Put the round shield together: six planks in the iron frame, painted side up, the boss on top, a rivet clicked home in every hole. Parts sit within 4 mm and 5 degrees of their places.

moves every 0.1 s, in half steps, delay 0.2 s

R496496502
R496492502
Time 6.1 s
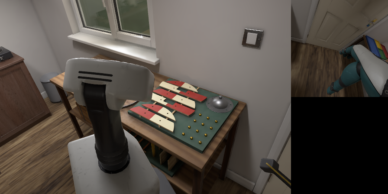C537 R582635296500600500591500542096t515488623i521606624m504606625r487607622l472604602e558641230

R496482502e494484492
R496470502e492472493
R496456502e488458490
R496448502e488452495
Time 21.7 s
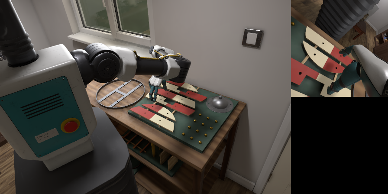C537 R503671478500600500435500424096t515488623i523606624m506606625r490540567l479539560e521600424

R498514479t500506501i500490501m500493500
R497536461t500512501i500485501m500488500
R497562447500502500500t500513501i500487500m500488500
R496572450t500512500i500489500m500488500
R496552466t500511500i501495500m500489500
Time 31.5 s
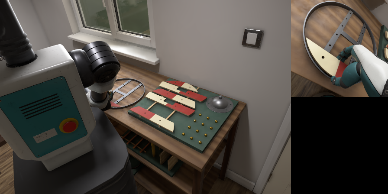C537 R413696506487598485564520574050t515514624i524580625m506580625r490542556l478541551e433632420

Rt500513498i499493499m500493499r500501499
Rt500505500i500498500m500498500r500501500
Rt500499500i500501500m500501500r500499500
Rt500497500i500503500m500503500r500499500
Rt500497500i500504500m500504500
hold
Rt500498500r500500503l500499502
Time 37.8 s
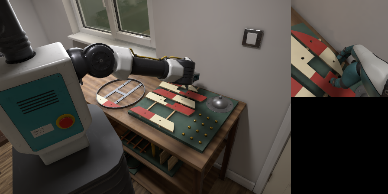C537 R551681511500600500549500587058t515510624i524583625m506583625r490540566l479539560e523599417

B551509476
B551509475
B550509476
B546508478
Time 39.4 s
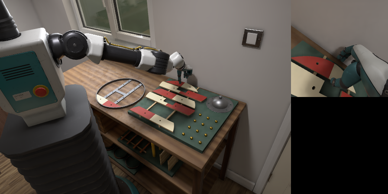C537 R545681528500600500562500578058t515510624i524583625m506583625r490540566l479539560e501599439

hold
R495500496
R495506496
R495512496
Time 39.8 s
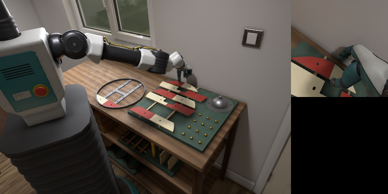C537 R544681528500600500562500578058t515510624i524583625m506583625r490540566l479539560e502599439

R495514496
R496508497500500500500
R496502497
hold
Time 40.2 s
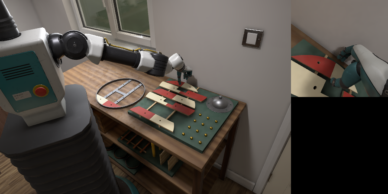C537 R544683528500600500562500578058t515510624i524583625m506583625r490540566l479539560e500602440

hold
hold
R499504498
R502514499
R502522499
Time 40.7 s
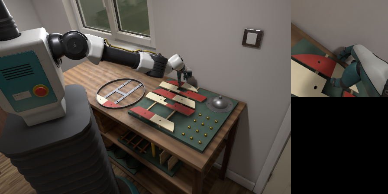C537 R544684528500600500562500578058t515510624i524583625m506583625r490540566l479539560e499603440

R497522499
R495518498
R495512498
R496504497
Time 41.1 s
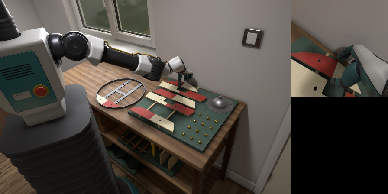C537 R545689528500600500562500578058t515510624i524583625m506583625r490540566l479539560e496608442

hold
hold
Rt500505500i500495500m500495500
hold
Rt500505500i500495500m500495500
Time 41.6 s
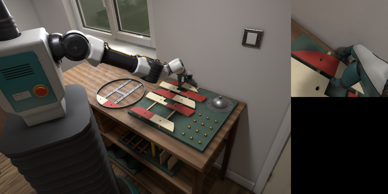C537 R545691528500600500562500578058t515510624i524583625m506583625r490540566l479539560e494610443

Rt500503500i500499500m500499500
Rt501510499i500496500m500496499r500500498l500500498
Rt501517498i499493499m500493498r500500497
Rt501518498i499492499m500492498r500500497l501500497
Rt501519497i499490499m499491498r500500497
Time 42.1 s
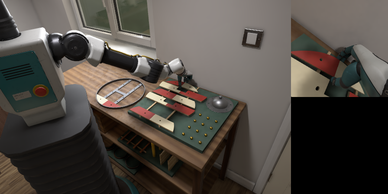C537 R545691528500600500562500578052t515513624i524580626m507580625r490540565l479539559e494610443

Rr500500497l501500498
Rr500500497l500500498
Rr500500497l500500498
hold
R496492497r500501497l500501498
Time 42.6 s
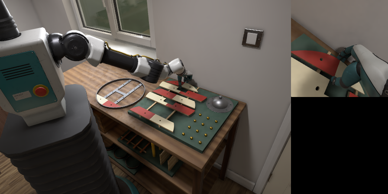C537 R545691528500600500562500578050t515514624i524579625m506579625r490540561l479540555e494610443

R496486497
R496476497
R497468499r499501499l500501498
R487466500
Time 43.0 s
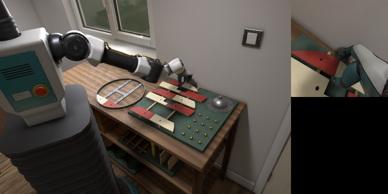C537 R545690528500600500562500578050t515514624i524579625m506579625r490541557l479540553e495609442

R472470506502500499500
R450476513504502498500m500491498r500502499
R430482522504502498500
R413486528504500495500
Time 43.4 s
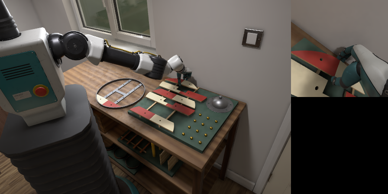C537 R543685528500600500562499578050t515514624i524579625m506579625r490541557l478541551e499604440

R398490534504500495500
R393492537506502494500
R391494538507502496500
R391496538506500494500
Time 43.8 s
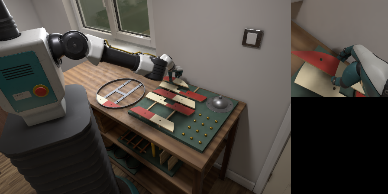C537 R528683533503600503563496578050t515514624i524579625m506579625r490543556l478541551e498606438

R389498539506500494500
R391498538506500494500
R391498538507502496500
R391498538504502495500
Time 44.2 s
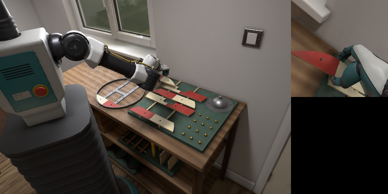C537 R508683541507600507563490577050t515514624i524579625m506579625r490543556l478541551e488619439

R391498538504500495500
R391500538506500494500
R393506537506500494500
R397514537506502494500
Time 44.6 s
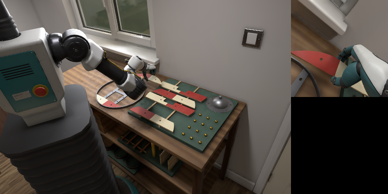C537 R487683549510599511564485576050t515514624i524579625m506579625r490543556l478541551e471631444

R404522533506502494500
R419528527
R436530520504500498500
R461524512504500498500
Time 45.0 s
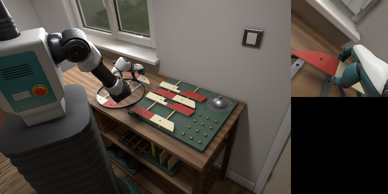C537 R468685556513598515564480574050t515514624i524579625m506579625r490543556l478541551e451638450

R482514505
R496502500t500518497m500491498
hold
hold
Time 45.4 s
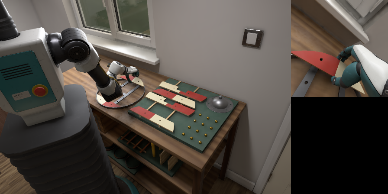C537 R459691559515598516564478574050t515514624i524579625m506579625r490543556l478541551e442639453

hold
hold
hold
R501498497
hold
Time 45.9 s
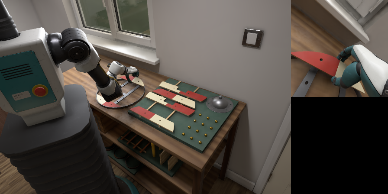C537 R459691559515598517564478574050t514514624i524579625m506579625r490543556l478541551e442639453

hold
hold
R497502495501500502500
R495510491503500505500
R495516491
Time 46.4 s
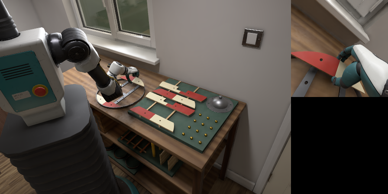C537 R459691559515598517564478574050t514514624i524579625m506579625r490543556l478541551e442639453

R497516495
R500512500t502518497
R501510502
hold
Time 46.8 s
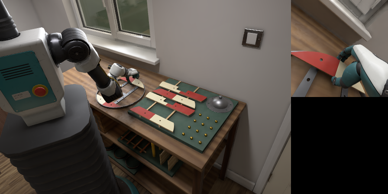C537 R459694558512598518564478574050t514514624i524579625m506579625r490543556l478541551e442640451

hold
hold
Rt501514498i499493499m500493499
Rt500505500i500498500m500498500
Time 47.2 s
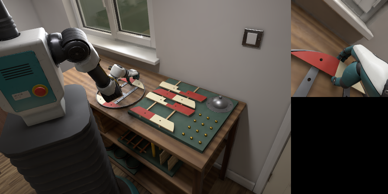C537 R459696558512598518564479574050t514514624i524579626m506579625r490543556l478541551e442639452

Rt500499500i500501500m500501500
Rt500497500i500503500m500503500
Rt500496500i500504500m500504500
hold
Rr500498504l500500502
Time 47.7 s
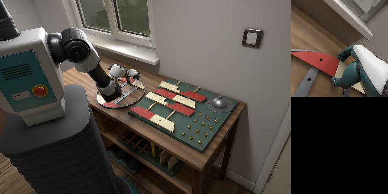C537 R459696558512598518564479574054t514512624i524581626m506581625r490543556l478541551e442639452

Rt501500500r500499504l500499503
Rr500498507l501498506
hold
Rr500501503l500500503
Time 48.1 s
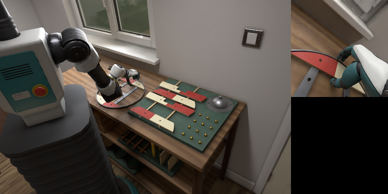C537 R459696558512598518564479574060t514509624i524584626m506584625r490542559l478541553e442639452

Rr500500502l500500502
Rr500500502l500500502
hold
R499484498t500501500r500499501
R497462499
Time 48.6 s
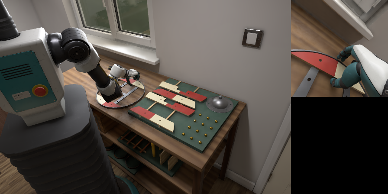C537 R459696558512598518564479574060t515509624i524584626m506584625r490541565l478540558e442639452

R497442499
R499432498
R501438497
R499454498
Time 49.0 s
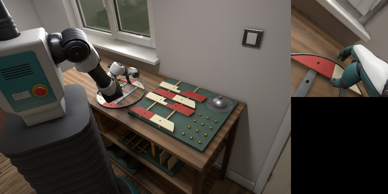C537 R459690559512598518564478574059t515510624i524584626m506584625r490540566l478540559e443639451

R497472499
hold
hold
hold
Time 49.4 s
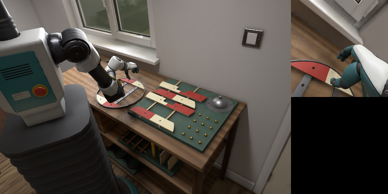C537 R459682558512598518564478574059t515510624i524584626m506584625r490540566l478540559e445639451

B500501499
B499508493
B497521482
B494535470
B493544462
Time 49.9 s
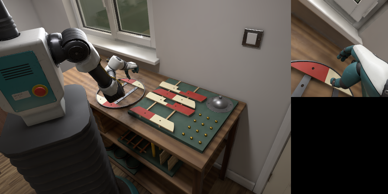C537 R459681558512598518564479574059t515510624i524584626m506584625r490540566l478540559e444639450

B493548458
B494545460
B495537467
B496524479
